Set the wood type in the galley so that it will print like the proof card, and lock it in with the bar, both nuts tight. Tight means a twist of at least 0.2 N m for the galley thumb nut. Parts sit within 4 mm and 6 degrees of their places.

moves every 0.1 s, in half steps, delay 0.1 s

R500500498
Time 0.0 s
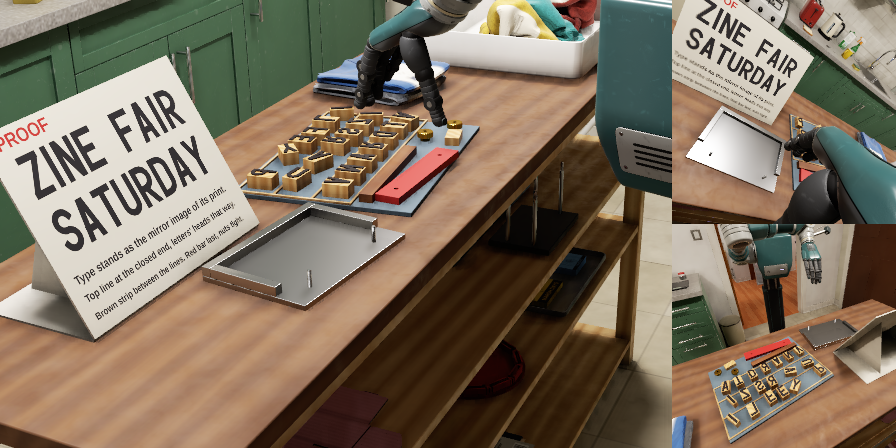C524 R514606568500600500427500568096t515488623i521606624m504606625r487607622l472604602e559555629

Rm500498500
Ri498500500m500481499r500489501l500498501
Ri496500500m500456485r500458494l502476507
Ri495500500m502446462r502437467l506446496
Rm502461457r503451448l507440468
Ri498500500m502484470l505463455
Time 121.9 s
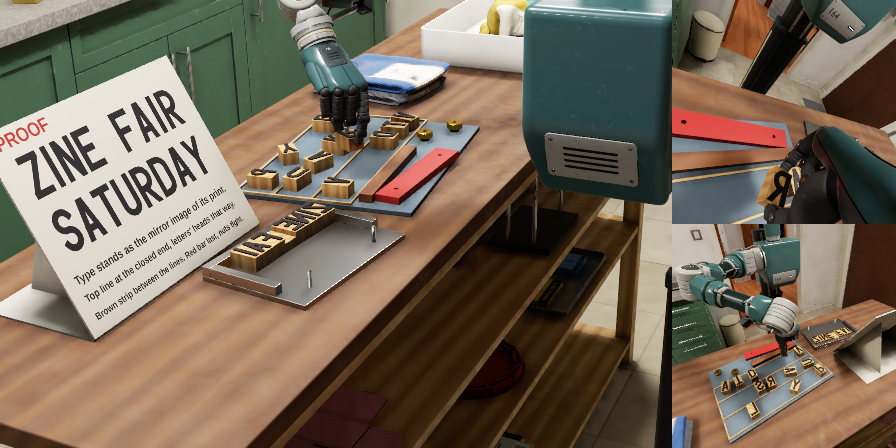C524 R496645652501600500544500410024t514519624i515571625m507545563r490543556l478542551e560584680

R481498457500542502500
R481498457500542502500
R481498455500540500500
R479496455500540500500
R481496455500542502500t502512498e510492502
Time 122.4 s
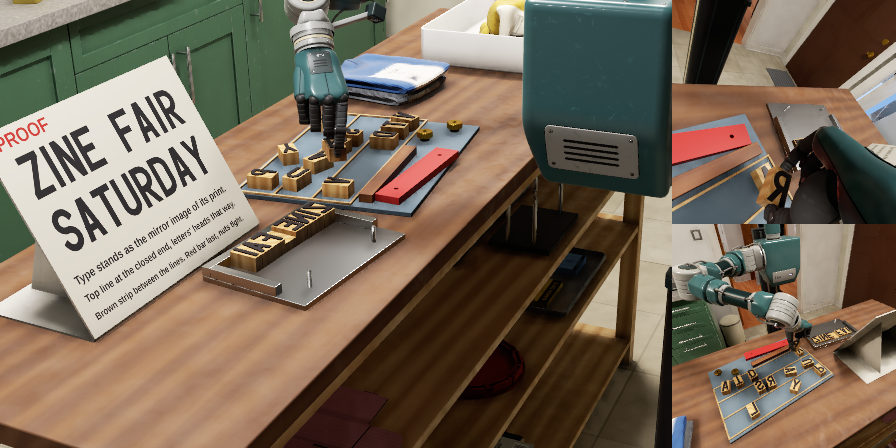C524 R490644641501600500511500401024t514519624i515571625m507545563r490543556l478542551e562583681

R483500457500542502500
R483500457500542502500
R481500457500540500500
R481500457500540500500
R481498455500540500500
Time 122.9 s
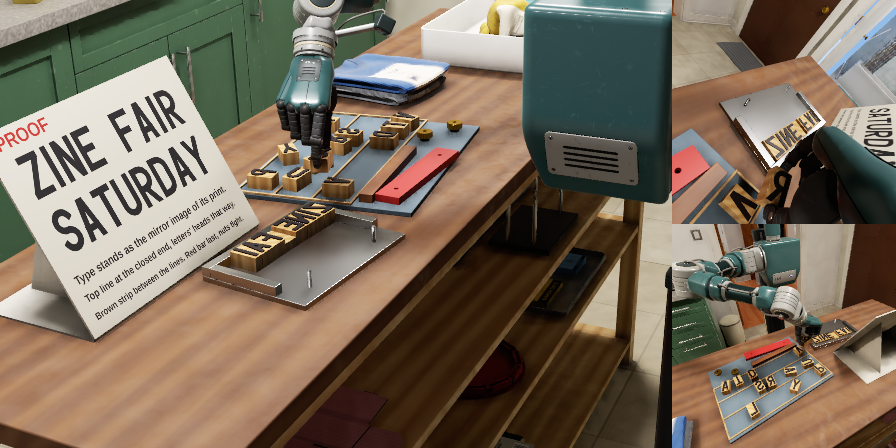C524 R486644631501600500475500403024t515519624i515571625m507545563r490543556l478542551e563581681

R482498453500542502500e497478497
R484500453500542502500
R484500453500542502500
R484502453500540500500
R480500453500540500500
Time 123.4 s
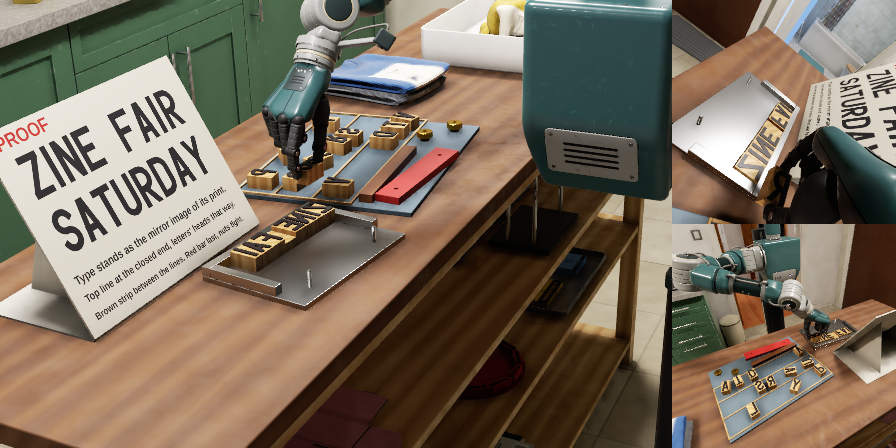C524 R481644620500600500442500418024t515519624i515571625m507545563r490543556l478542551e561574679

R479498455500542500500e467444474
R483498457500542500500
R483498457500542500500e461444465
R481500455500542500500e461476473
R481498455500542500500
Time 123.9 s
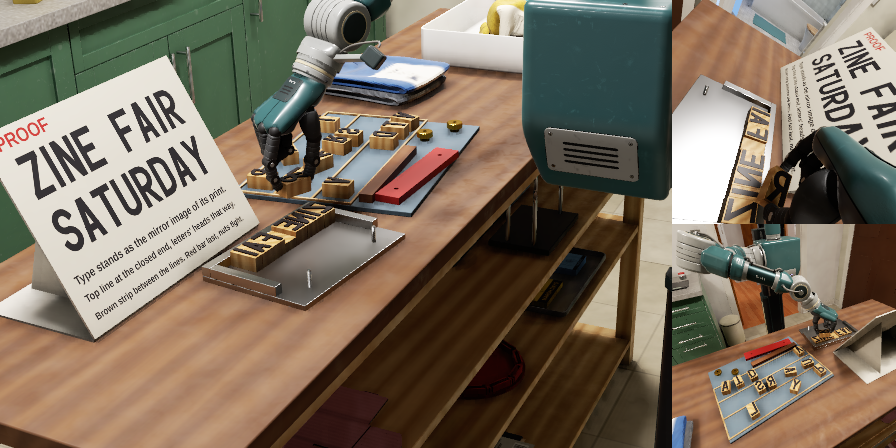C524 R476645609501600500417500444024t515519624i515571625m507545563r490543556l478542551e551562671

R481498455500542500500
R481498455502542500500
R482500453502542502500
R481502455500542502500
R481500457500542500500
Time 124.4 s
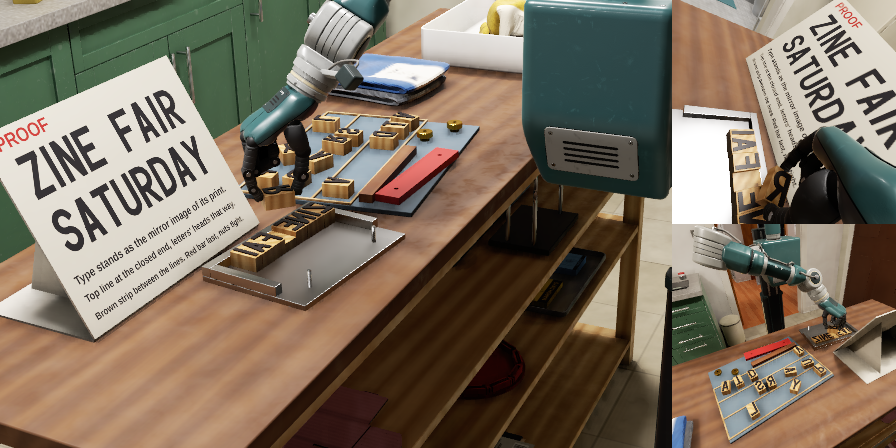C524 R471644599500600500403500476024t515519624i515571625m507545563r490543556l478542551e540564664

R480500459500542500500
R483500457500542500500
R483504457500542500500e446504445
R481506457500542500500
R479506456502542500500
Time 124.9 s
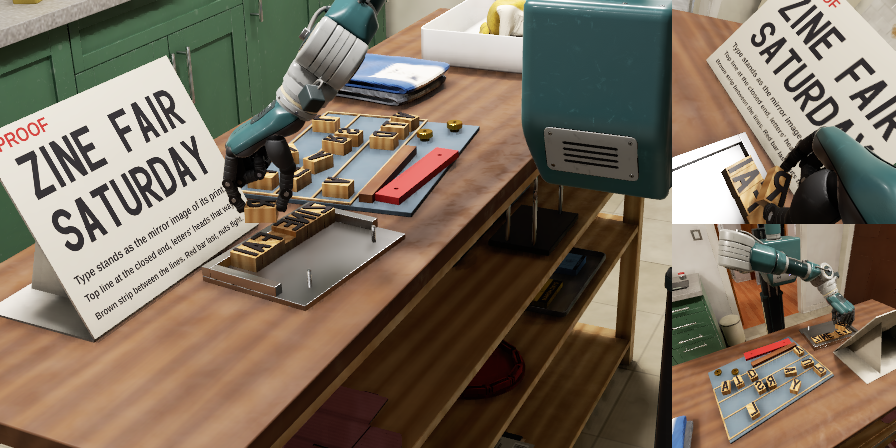C524 R467645588500600499401500512024t515519624i515571625m507545563r490543556l478542551e527565652

R481506455502540500500
R483506455502538500500
R484506460500536500500e461508436
R487508464500532500500
R490508471500526500500e474524460
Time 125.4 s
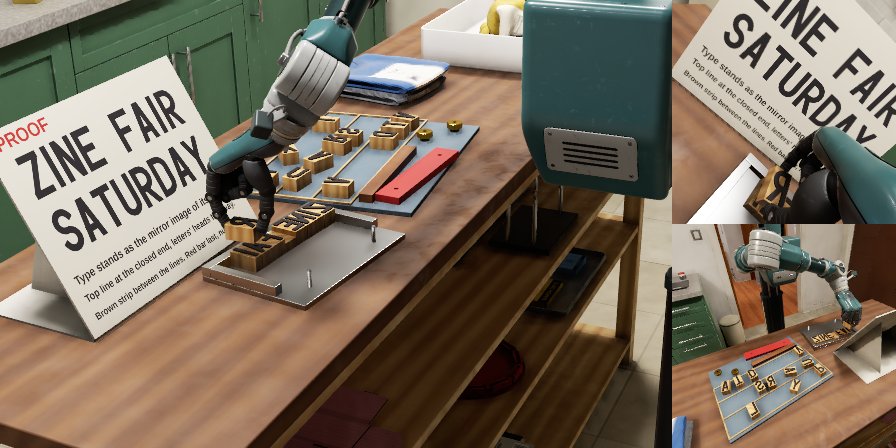C524 R462647578500600500411500545024t515519624i515571625m507545563r490543556l478542551e516568636

R493508478500520500500e481536475
R493508486500514500500e486536487
R495514493e491534494
R499518496
R502514498e499522504
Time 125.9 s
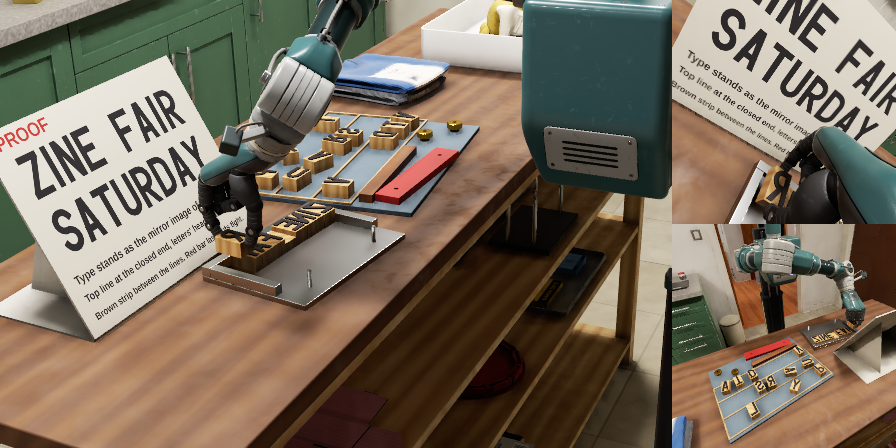C524 R460650574500600500417500556024t515519624i515571625m507545563r490543556l478542551e513576633

hold
hold
hold
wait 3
R500500500
hold
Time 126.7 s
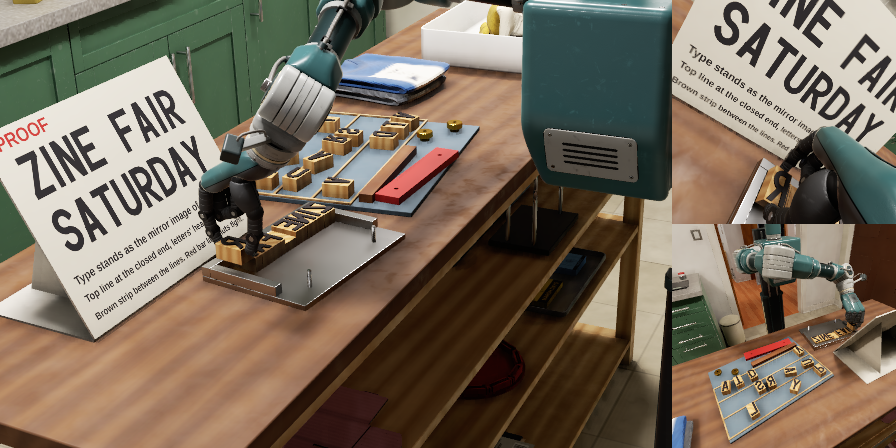C524 R460651574500600499417500556024t515519624i515571625m507545563r490543556l478542551e513577633

hold
hold
R502504500502500500500e498510500
R502506500503500503500e498522502
R502510500503500503500
R502510498e500524502
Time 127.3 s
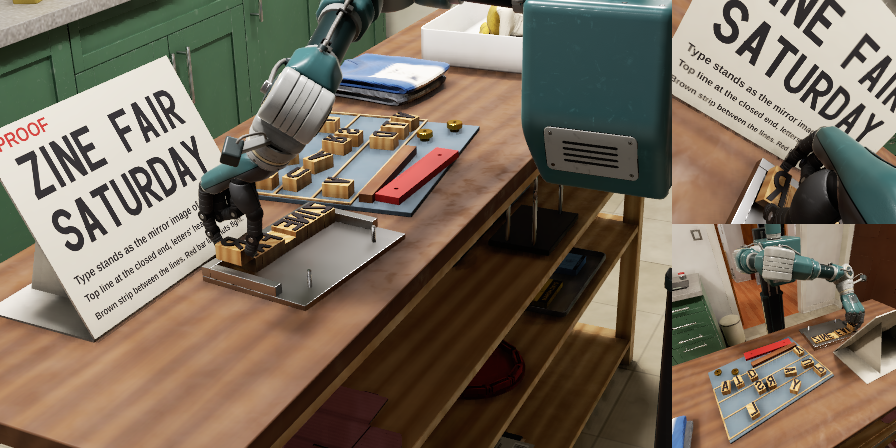C524 R460652575499600501417499556024t515519624i515571625m507545563r490543556l478542551e512580633

R502508498e501526506
R502504500e502528509
Re502522509
R504502501
Re503512505
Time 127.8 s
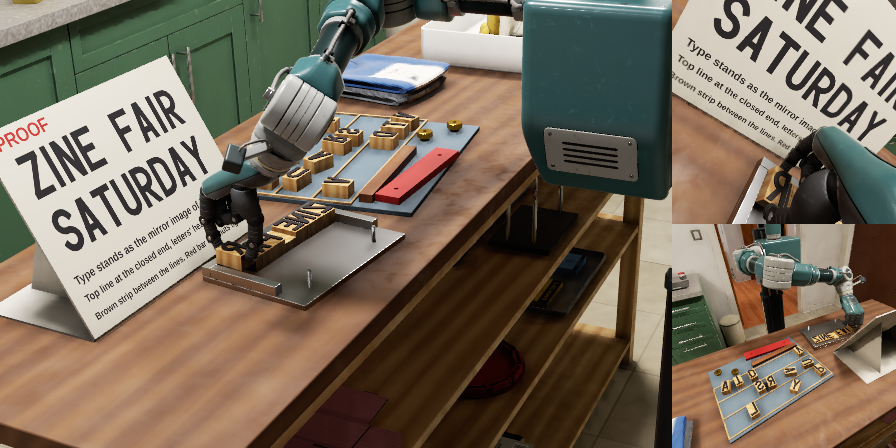C524 R460653575499600501417498556024t515519624i515571625m507545563r490543556l478542551e513585635

R504502501
R502498500
hold
hold
hold
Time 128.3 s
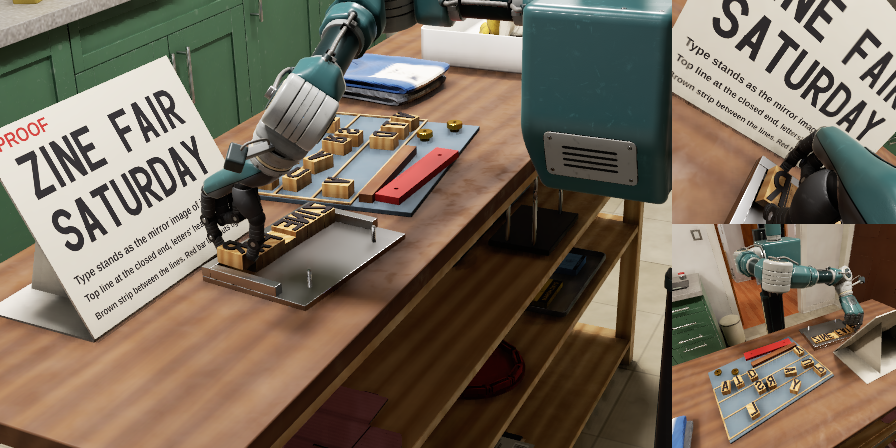C524 R460653575499600501417498556024t515519624i515571625m507545563r490543556l478542551e513586635

R500502498500500498500
R500504498
R500508498
R500510498
R502508498
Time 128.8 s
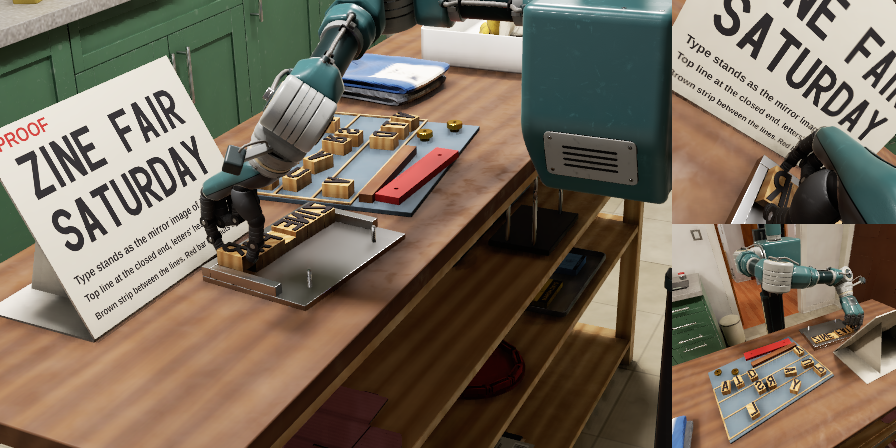C524 R460654575500600502417499556024t515519624i515571625m507545563r490543556l478542551e513587635

R502506498498500500500
R502504498
R500502500500500500500t500509499i500492499
Rt500503500i500497500
Rt500499500i500501500
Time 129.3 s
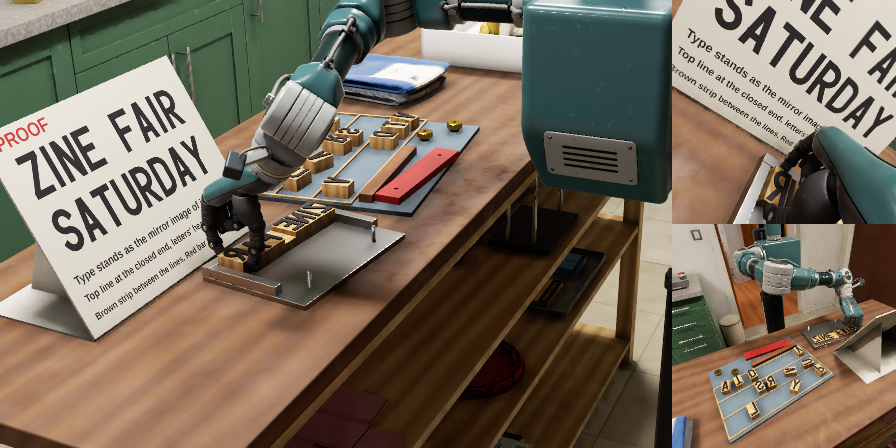C524 R460656575500600501417499556024t515519624i515572625m507545563r490543556l478542551e513588635

R502500498t500499500
Rt500498500i500502500
Rt500498500i500502500
Rt500497500i500503500
Rt500498500i500503500
Rt500499500i500503500
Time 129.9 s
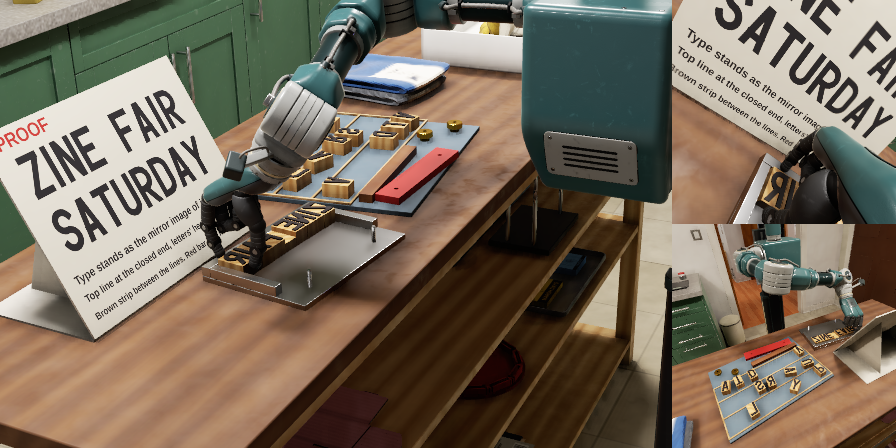C524 R460656575500600501417499556031t515515625i515576625m507545563r490543556l478542551e513588635

hold
Ri501501500
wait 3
R500494498498500500500
R500486500
R500478500i499500500m500499503r500499502l500499502
R500474500t500501500m500500506r500499504l500499503
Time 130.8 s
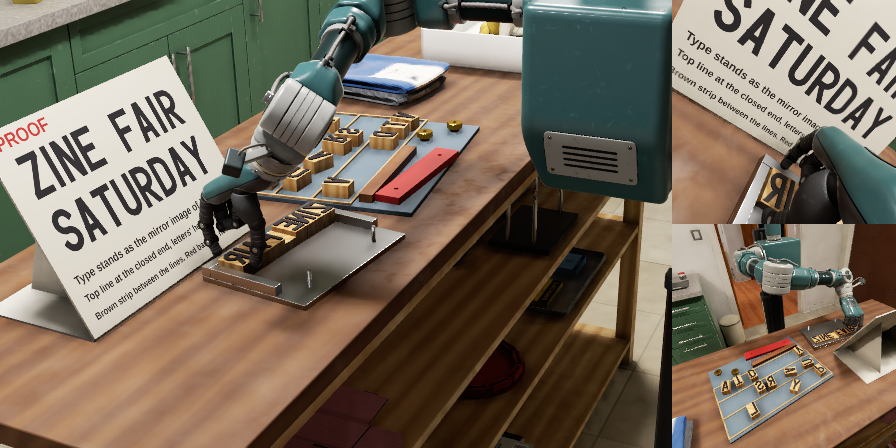C524 R460654576500600500417500556031t515515625i516577625m507545563r490543556l478541551e513587636

R500472498m500500506r500497505l501497504
R502470500m500500506r500499506l501499505
R507476508m500499505
R511484517500498500500t500501500i500499500m500499504r500500504l500500504
R516490530l500500502e518488532
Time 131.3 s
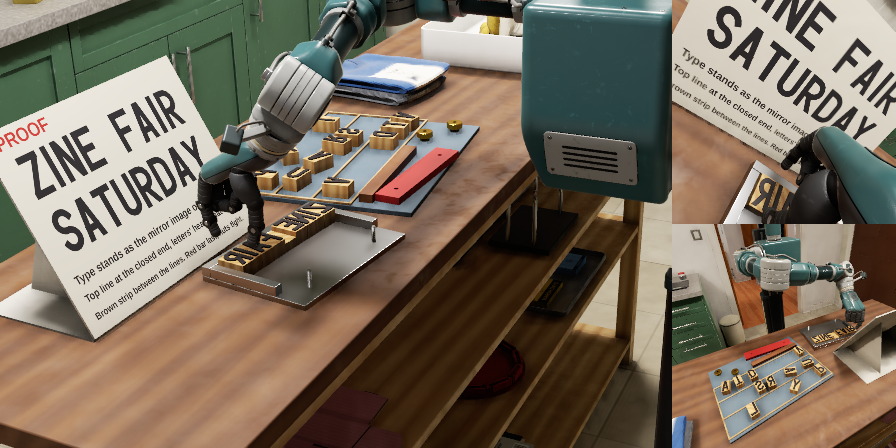C524 R460648577500600500417500556030t515516625i515577625m507544573r490541564l479539557e514584638

R523492544500496500500t500502500i500498500r500500502l500500502
R532492560500496500500t500505499i500496499r499500500l501500500
R539492574500496500500t500502500i500498500r500500501l501500501e551490577
R547494584500496500500t500502500i500497500r500500501
R551498587500494500500t500506499i500494499m500500498r500500498l500500498
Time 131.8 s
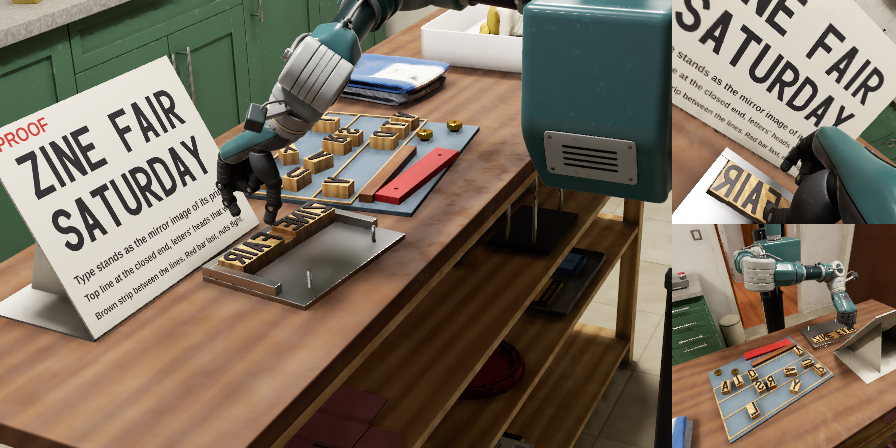C524 R467646591500600500415500553025t515519624i515574625m507544574r490540566l479539560e525581654

R553502587500494500500t500501500i500499500m499500500r500500499l499500500e579492581
R551498587500494500500t500505500i500496500m500500499r500500499l500500499
R549498584500494500500t500500501i500501501m500500501r500500501l500500501
R550500582500494498500t500503500i500497500
R552502581500494498500t499500500i500501500e600498557
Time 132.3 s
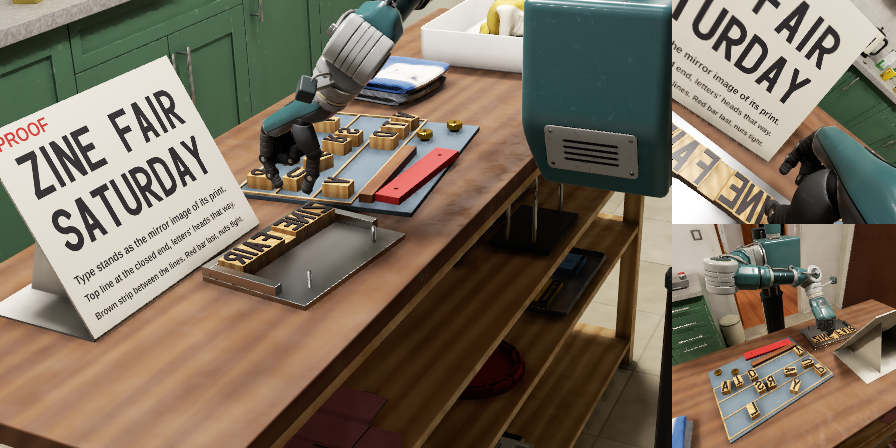C524 R480646613499600499412500548019t515523624i515570625m506543573r490540565l479539559e546580673

R554502581500494500500t500501500i500498500m500500501
R555498577500494500500t500504499i500496499m499500500
R555494575502494500500t500502500i500499500m500500501e613500537
R558496574502494500500t500502500i500498500m500501500
R559498576500494500500t500505499i500495499m500500498r500500498l500500499
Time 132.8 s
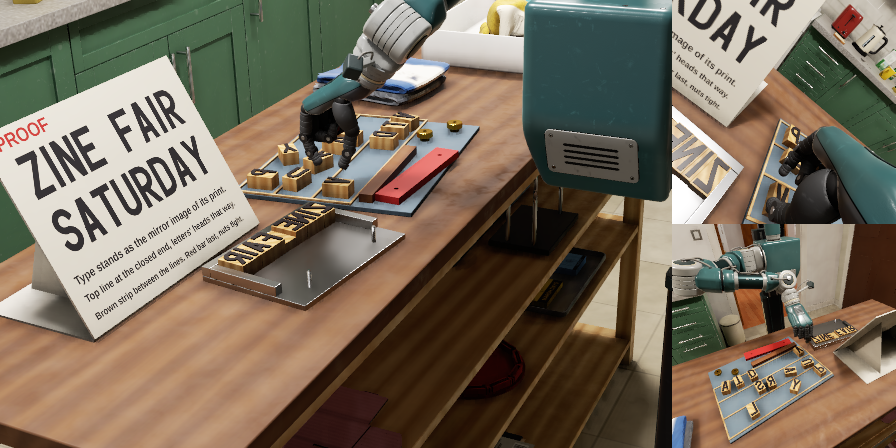C524 R493645634500600500410500543014t515526624i515568625m506543574r490540566l478539559e574580684

R563500577500494498500t500501500i500499500m500500501r500500501l501500500
R562498575500494498500t500498500m500500501r500500501
R559502568500494500500r500500501l500500501e618510493
R554506563500496500500
R550512554500496500500
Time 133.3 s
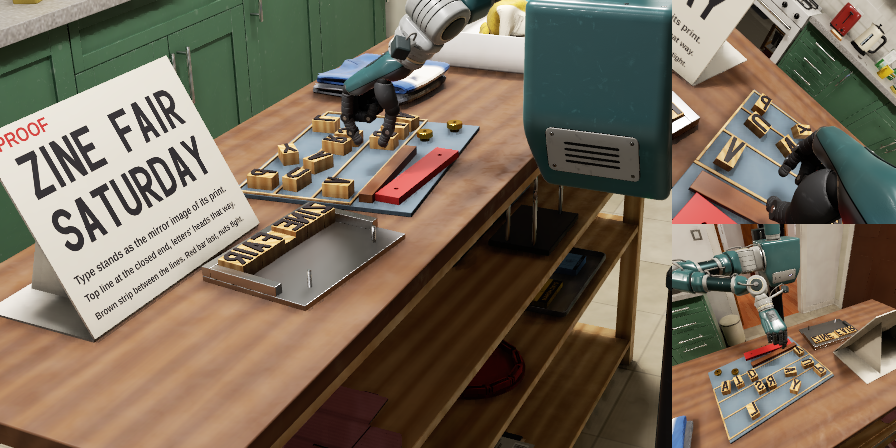C524 R508646653500600500408500539014t515526624i516567625m506544574r490540566l479539560e604584684

R544516544
R532518532500498500500
R520518521502498500500
R510520508
R504524501
